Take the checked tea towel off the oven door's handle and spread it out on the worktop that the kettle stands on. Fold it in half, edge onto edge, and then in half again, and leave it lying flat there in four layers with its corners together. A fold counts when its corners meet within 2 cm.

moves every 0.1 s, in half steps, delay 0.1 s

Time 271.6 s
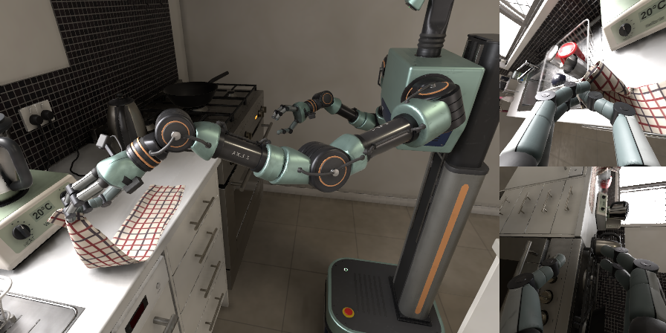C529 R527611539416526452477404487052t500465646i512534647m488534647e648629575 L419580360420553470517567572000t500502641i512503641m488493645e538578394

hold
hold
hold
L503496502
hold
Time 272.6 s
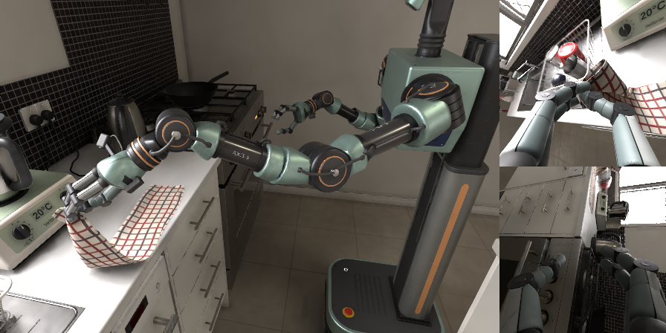C529 R527611539416526452477404487052t500465646i512534647m488534647e648629575 L419580361420553470517567572000t500502641i512503641m488493645e538578394

hold
hold
hold
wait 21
L504494505507500505500
L504490508513498509500
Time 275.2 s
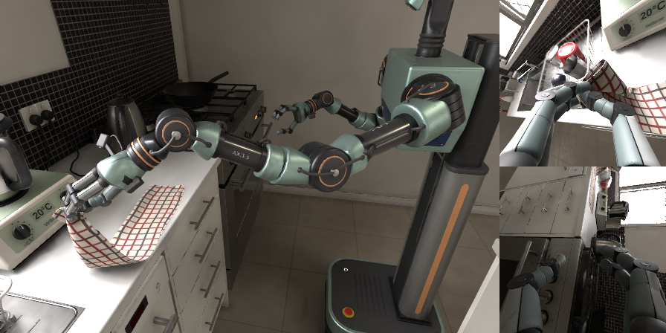C529 R527611539416526452477404487052t500465646i512534647m488534647e648629575 L419580361420552471516566574000t500502641i512503641m488493645e538579394

L504490508519498511500
L503488509523500513500
L502488511524500514500
L504488512526500515500
L504486512528500516500
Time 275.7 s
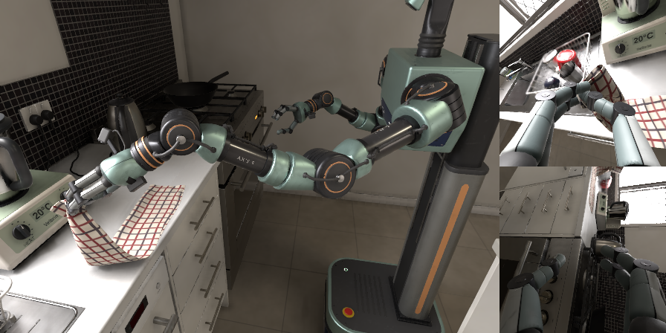C529 R527611539416526452477404487052t500465646i512534647m488534647e648629575 L419577364414548480508551586000t500502641i512503641m488493645e540581391

L503486514528500519500
L504488515529500518500
L504488515528500516500
L503486514529498518500m500522488
L503488514528498516500
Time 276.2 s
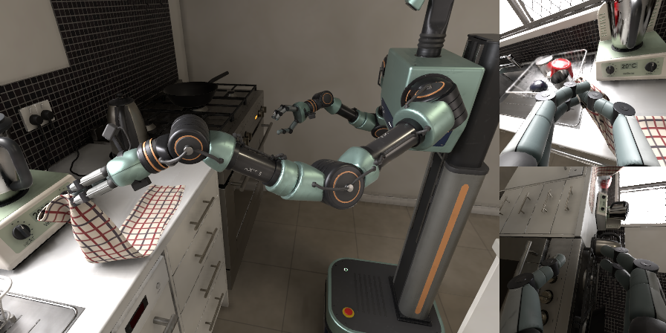C529 R527611539416526452477404487052t500465646i512534647m488534647e648629575 L419574368408537491501527596000t500502641i512503641m488493645e544586387

L504488512528500516500
L504488512525500517500
L504488512525500517500
L504488512524500514500
L502490511521500512500
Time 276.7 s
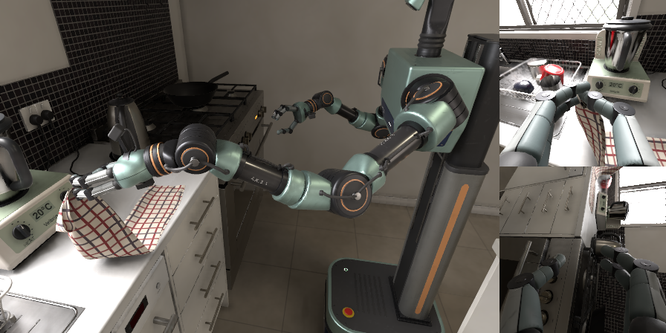C529 R527611539416526452477404487052t500465646i512534647m488534647e648629575 L419572371403525498499504600000t500502641i512503641m488493645e547589384

L503490509517500511500
hold
L503496502503500502500
hold
hold
hold
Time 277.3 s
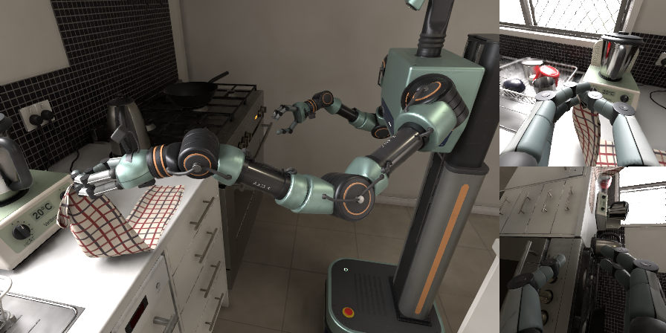C529 R527611539416526452477404487052t500465646i512534647m488534647e648629575 L419570372402521499499496600000t500502641i512503641m488493645e548590383

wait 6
L505494511
L508492520500502500500
L510488531499504497500
L513484538499504497500
L514484546499506497500
L517488553501508498500
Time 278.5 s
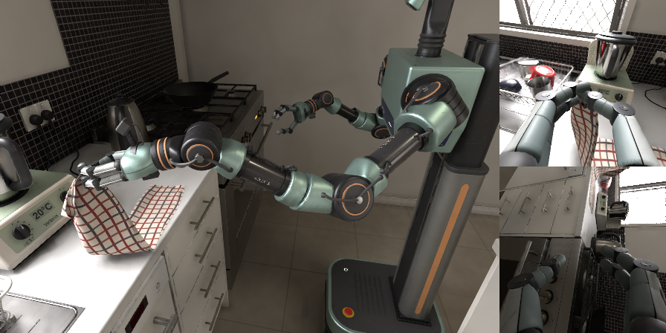C529 R527611539416526452477404487052t500465646i512534647m488534647e648629575 L421568379402522502501496600000t500502641i512503641m488493645e548592385

L518490558501508498500
L517496557499508497500
L517504560498508496500
L517512560495506497500
L517522557495506497500
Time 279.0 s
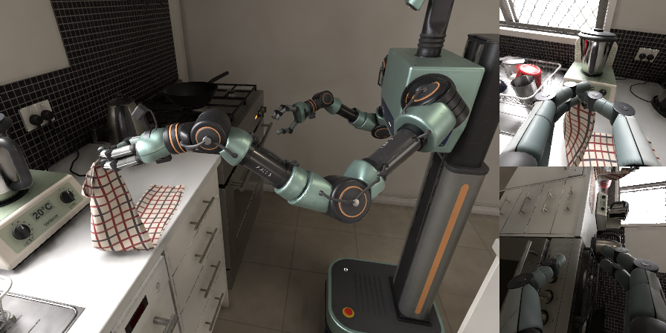C529 R527611539416526452477404487052t500465646i512534647m488534647e648629574 L425568394403525508508497600000t500502641i512503641m488493645e549597389

L516528555495506497500
L516532547495506497500
L516536545495504497500
L513532538497504498500
L511530534497504498500
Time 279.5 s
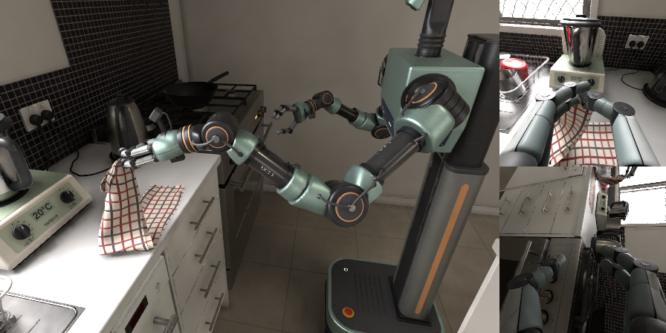C529 R527611539416526452477404487052t500465646i512534647m488534647e648629574 L428577407405528511512501599000t500502641i512503641m488493645e551604394

L509522526
L506516519498502499500
L505508511
hold
hold
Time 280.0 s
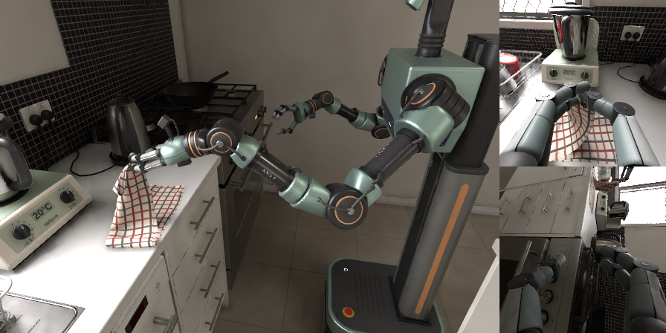C529 R527611539416526452477404487052t500465646i512534647m488534647e648629575 L429582413405529512514503599000t500502641i512503641m488493645e552606396

hold
hold
hold
hold
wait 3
L509500501
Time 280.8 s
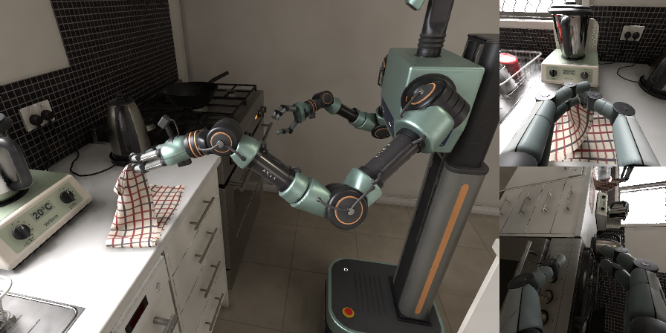C529 R527611539416526452477404487052t500465646i512534647m488534647e648629575 L429582413405529512514503599000t500502641i512503641m488493645e552606396

L515502503
L521502505499502502500
L527504506
L530506506
L528504505500502500500
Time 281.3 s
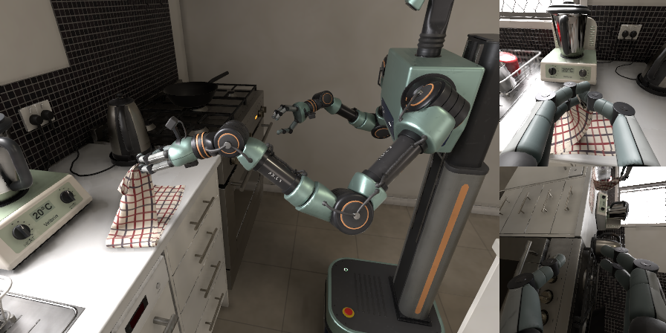C529 R527611539416526452477403487052t500465646i512534647m488534647e648629575 L435584414405529513515503599000t500502641i512503641m488493645e556609393

L523502506
L517504504
L511500502
hold
hold
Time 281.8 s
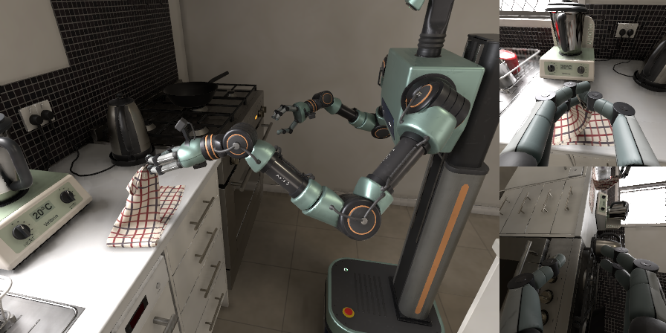C529 R527611539416526452477404487052t500465646i512534647m488534647e648629574 L438585415405529514516503599000t500502641i512503641m488493645e559611391

hold
hold
L503498499
L501498498
hold
hold
L503498499
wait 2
L507496500500502500500
L516496499500506500500
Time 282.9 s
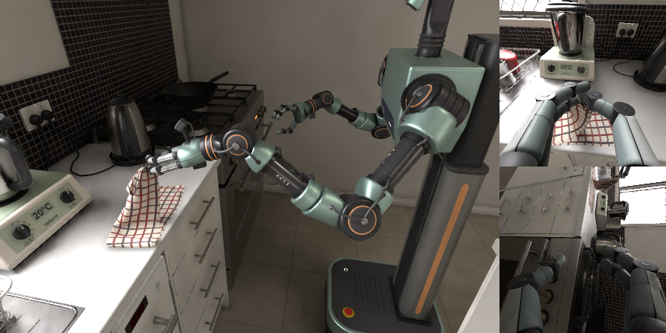C529 R527611539416526452477404487052t500465646i512534647m488534647e648629574 L438585415405529514516503599000t500502641i512503641m488493645e559610391

L521496497500510500500
L527496496500512500500
L528496498500512500500
L527496499500512500500
L523496499500510500500
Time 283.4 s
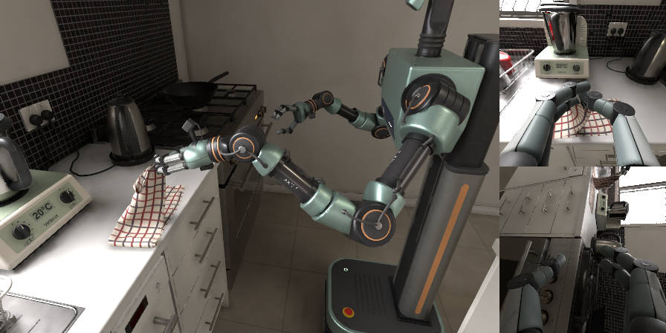C529 R527611539416526452477404487052t500465646i512534647m488534647e648629575 L444584414407529524526503597000t500502641i512503641m488493645e564608381

L516496499500508500500
L510498500
hold
hold
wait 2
L496496499
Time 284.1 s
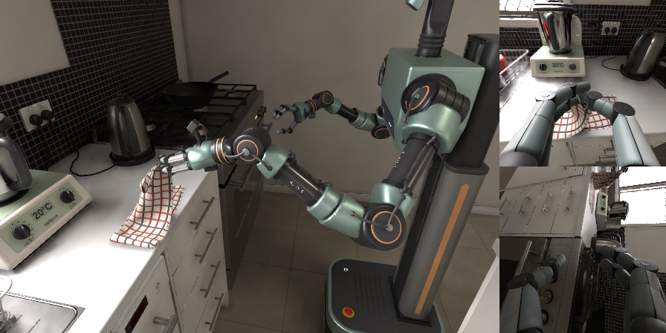C529 R527611539416526452477404487052t500465646i512534647m488534647e648629574 L446584414408529527529503596000t500502641i512503641m488493645e566607378

L487498501500498500500
L479498503502496501500
L473498501500494500500
L471496500500492500500
L471498500500492500500
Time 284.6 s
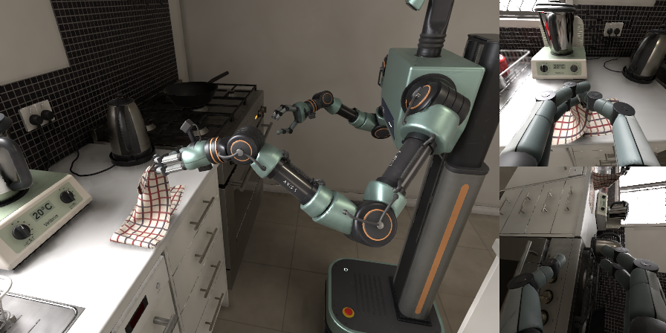C529 R527611539416526452477404487052t500465646i512534647m488534647e648629574 L441584414407529524526503596000t500502641i512503641m488493645e561608385

L477498501
L484498501499496502500
L493498500
hold
hold
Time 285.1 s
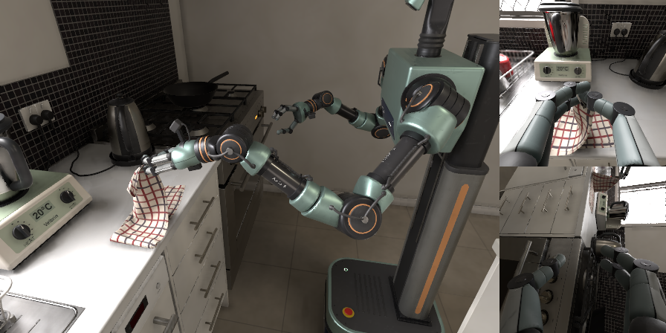C529 R527611539416526452477404487052t500465646i512534647m488534647e648629575 L436584414406529520522504597000t500502641i512503641m488493645e558608389

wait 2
L501496498
L498488492
L494480484
L488472475500498500500
L484466470500496500500
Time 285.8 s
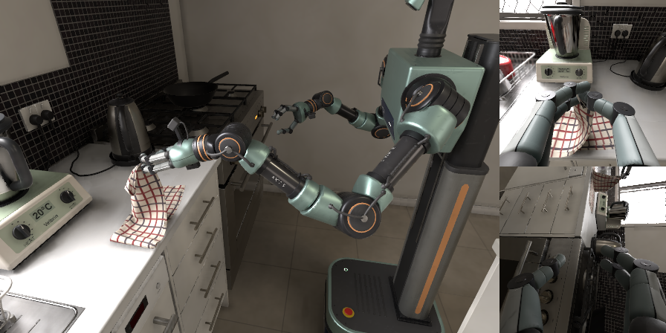C529 R527611539416526452477404487052t500465646i512534647m488534647e648629574 L435582412406529520522504597000t500502641i512503641m488493645e556606388

L483462469500496500500
L484462470
L486466474500498500500
L492476480500498500500
L497486491
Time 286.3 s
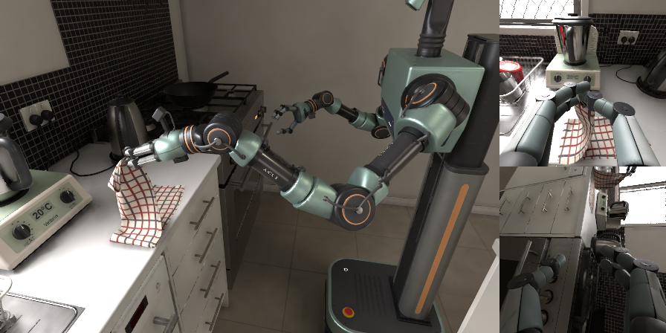C529 R527611539416526452477403487052t500465646i512534647m488534647e648629574 L430573404406529518519503598000t500502641i512503641m488493645e551599388

hold
hold
hold
hold
hold
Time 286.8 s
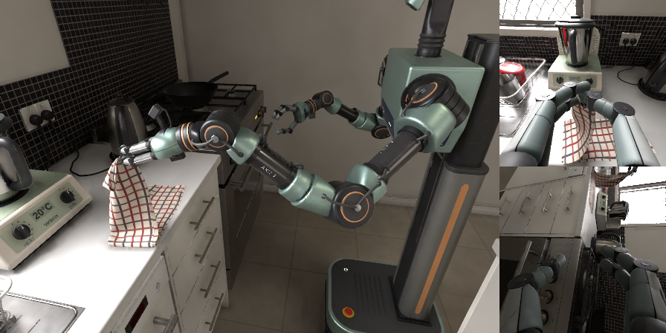C529 R527611539416526452477404487052t500465646i512534647m488534647e648629575 L429572403406529518519503598000t500502641i512503641m488493645e551599388

hold
hold
hold
L513504506
L521510515
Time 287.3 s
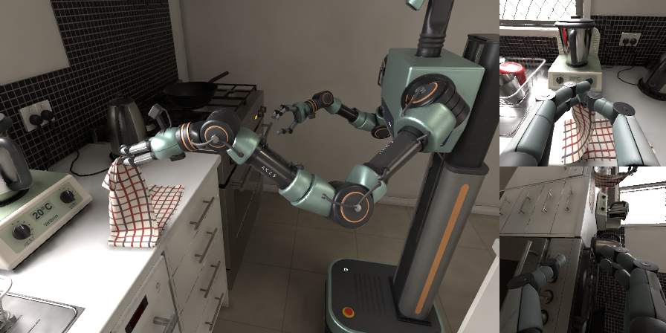C529 R527611539416526452477404487052t500465646i512534647m488534647e648629575 L430572403406529518519503598000t500502641i512503641m488493645e551599387

L529516522
L530520528
L528530534
L520536538498500499500
L514544543497500498500
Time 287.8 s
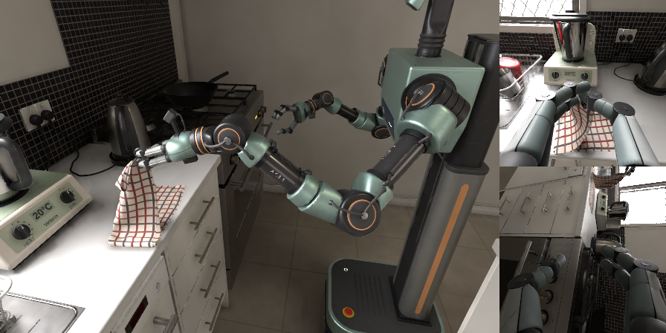C529 R527611539416526452477404487052t500465646i512534647m488534647e648629575 L436579410406529517519503598000t500502641i512503641m488493645e557607388

L508546544497500498500
L506548545497500498500
L505544542497500498500m500523488
L507540539495500497500
L508538534495500497500
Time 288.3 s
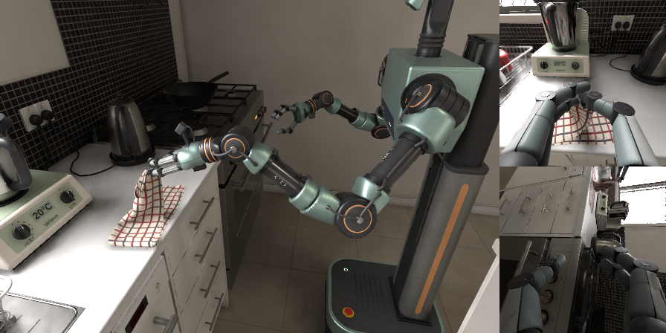C529 R527611539416526452477404487052t500465646i512534647m488534647e648629574 L438592422407532516519506598000t500502641i512503642m488493646e559615398

L508528527497500498500t500479486
L507522522498500499500
L504512512
hold
hold
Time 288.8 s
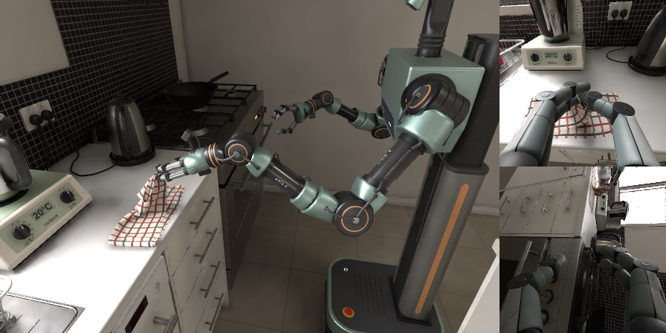C529 R527611540416526452477403487052t500465646i512534647m488534647e648629575 L439598427407534515519508598000t500502641i512503642m488493646e561618403

L503496499
hold
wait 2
L497500501494500498500
L492500504488502497500
L486502510482502495500
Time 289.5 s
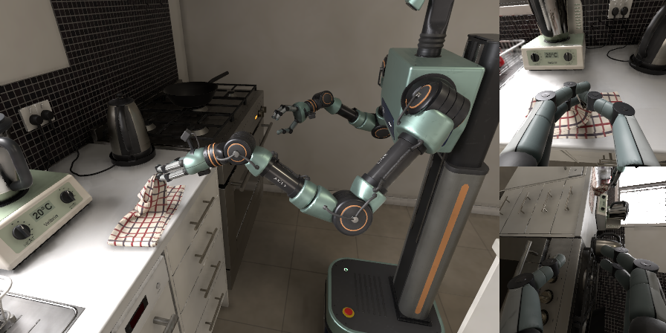C529 R527611539416526452477404487052t500465646i512534647m488534647e648629574 L438598428408536514520512597000t500502641i512503642m488493646e559617405

L483502510477502494500
L480504511475502495500
L480504511473504494500
L480504511473504494500
L479502510473504494500
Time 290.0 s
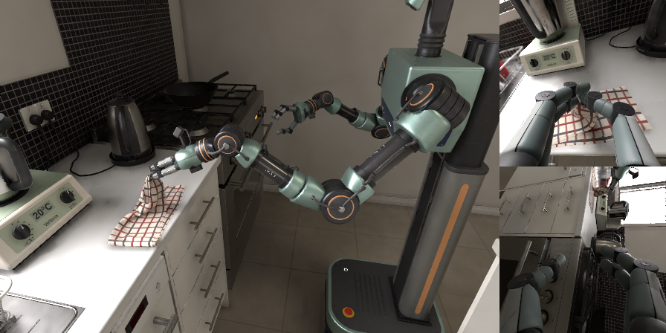C529 R527611540416526452477403487052t500465646i512534647m488534647e648629574 L432600430410543508524533592000t500502641i512503642m488493646e553613413

L479504510475504495500
L482504509476502496500
L486504510481502496500
L490500508485502497500
L496500502491500499500
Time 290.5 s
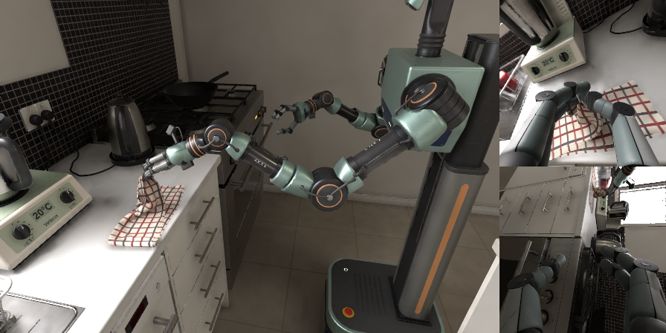C529 R527611540416526452477403487052t500465646i512534647m488534647e648629575 L427602433412548501528549583000t500502641i512503642m488493646e549609420

L500498500496500499500
hold
hold
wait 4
L505494496506500502500
L507492493515500503500
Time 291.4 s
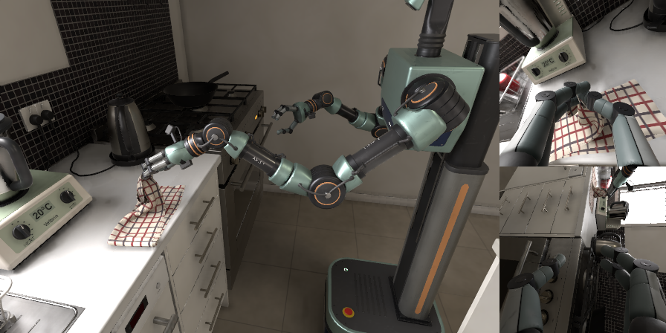C529 R527611540416526452477404487052t500465646i512534647m488534647e648629575 L427602433412548501528549583000t500502641i512503642m488493646e549609421

L509490487519500504500
L510488485523500506500
L511484483527500506500
L512480479529500508500
L508470471530500509500
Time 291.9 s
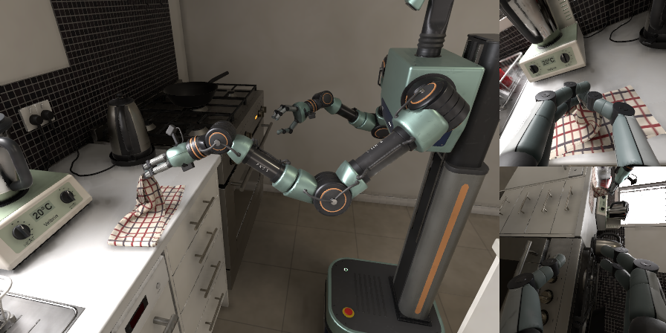C529 R527611540416526452477403487052t500465646i512534647m488534647e648629575 L429599430410543510526533591000t500502641i512503642m488493646e551611412

L505464465532502507500
L500456457530500509500
L499452451526498508500
L496448449523498509500
L494446452520498509500
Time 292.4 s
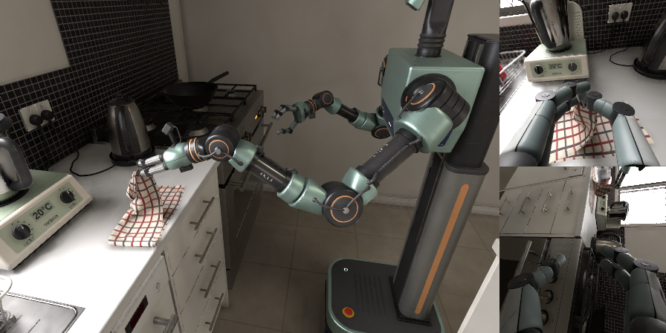C529 R527611539416526452477404487052t500465646i512534647m488534647e648629575 L429589419408533519524510597000t500501641i512503642m488493646e552607398

L495454458517498507500
L495462465514498505500
L499478480508498503500
L502490494
hold
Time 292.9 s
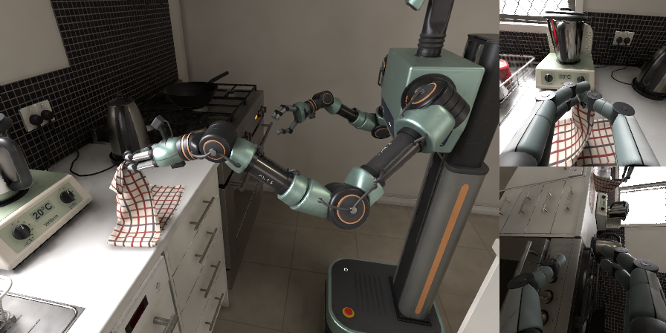C529 R527611539416526452477404487052t500465646i512534647m488534647e648629574 L427580411406526521522499598000t500501641i512502642m488493646e552603392

hold
hold
hold
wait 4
L500506507502500501500
L499514516503498502500
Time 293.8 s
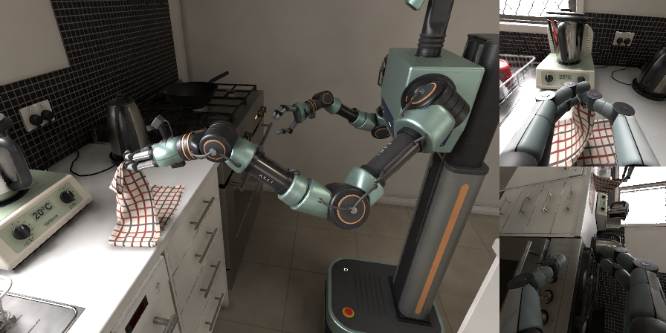C529 R527611539416526452477404487052t500465646i512534647m488534647e648629574 L427580411406526521522499598000t500501641i512502642m488493646e552604393

L495524525503494502500
L496528531502494504500
L495534535503492502500
L495536535505492503500
L495536535503494502500
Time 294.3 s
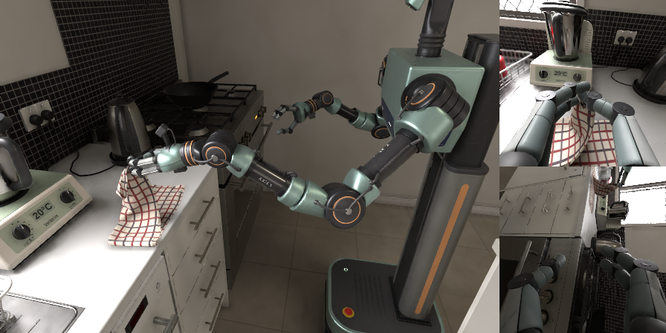C529 R527611539416526452477404487052t500465646i512534647m488534647e648629574 L425589419404523517516496599000t500501641i512502642m488494646e553609401

L496538534500496500500
L496536534498496499500
L499532530499496497500
L499526526501496498500
L499518519
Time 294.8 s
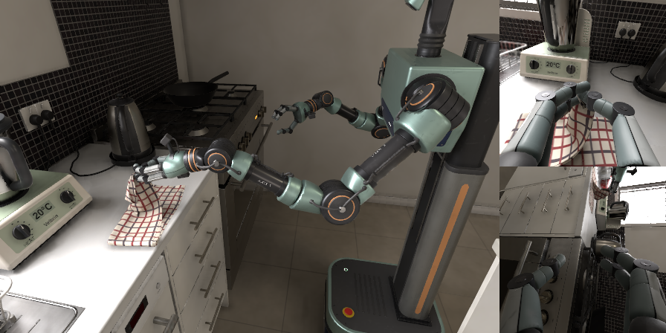C529 R527611540416526452477403487052t500465646i512534647m488534647e648629575 L424598427404524513513496599000t500501641i512502642m488494646e554613410

L500510510
hold
L503498499
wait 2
L503498507497500501500
L501498516
